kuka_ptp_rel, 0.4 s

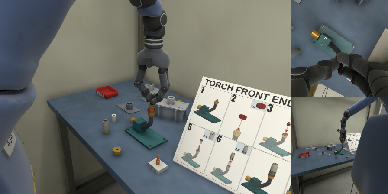R joints 146 4 -127 116 -39 38 -109, 588 99 179, 0 -1 -100, 65 -76 1, 0, tips 0 -12 175, 15 4 175, -15 14 177. Torso joints 555. Camera 212 -502 495, 46 79 -41, 87 -49 2

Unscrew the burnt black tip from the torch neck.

PTP_REL {A1 3.46, A2 -2.52, A3 -4.00, A4 0.69, A5 7.07, A6 0.86, A7 -38.97}
GRIP(0.2)
SET_thumb({thumb_x 0.0, thumb_y -2.4, thumb_z 1.7})
SET_middle({middle_x 0.0, middle_y 2.1, middle_z 0.8})
